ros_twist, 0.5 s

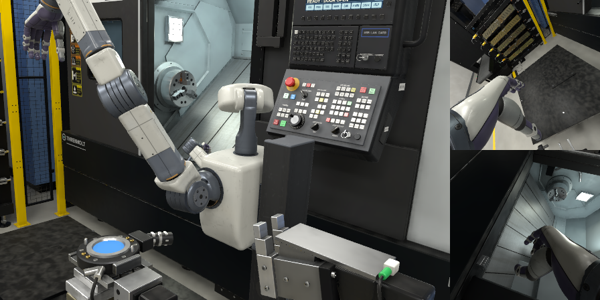R 679 -515 286, -31 -83 -47, 93 -37 3, 32, tips 16 17 124, 15 85 127, 6 44 73, -10 40 65, -21 39 59. L 383 456 799, 0 0 -100, -100 0 0, 96, tips 15 12 123, 21 -106 124, 4 -106 125, -13 -107 122, -28 -104 102. Camera -720 964 830, 65 -73 -24, -74 -67 5

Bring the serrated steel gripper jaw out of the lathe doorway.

right_twist: {linear: {x: -0.026, y: -0.016, z: -0.038}, angular: {x: 0.12, y: 0.00, z: -0.10}}
right_gripper: {position: 0.039}
right_thumb: {thumb_x: 0.000, thumb_y: -0.002, thumb_z: 0.000}
right_index: {index_x: 0.000, index_y: -0.007, index_z: 0.000}
right_middle: {middle_x: 0.000, middle_y: -0.001, middle_z: 0.001}
right_ring: {ring_x: 0.000, ring_y: 0.002, ring_z: -0.001}
right_little: {little_x: -0.001, little_y: 0.002, little_z: -0.001}
left_twist: {linear: {x: 0.000, y: 0.000, z: 0.000}, angular: {x: 0.00, y: 0.00, z: 0.00}}
left_gripper: {position: 0.096}
left_thumb: {thumb_x: 0.000, thumb_y: 0.000, thumb_z: 0.000}
left_index: {index_x: 0.000, index_y: 0.000, index_z: 0.000}
left_middle: {middle_x: 0.000, middle_y: 0.000, middle_z: 0.000}
left_ring: {ring_x: 0.000, ring_y: 0.000, ring_z: 0.000}
left_little: {little_x: 0.000, little_y: 0.000, little_z: 0.000}
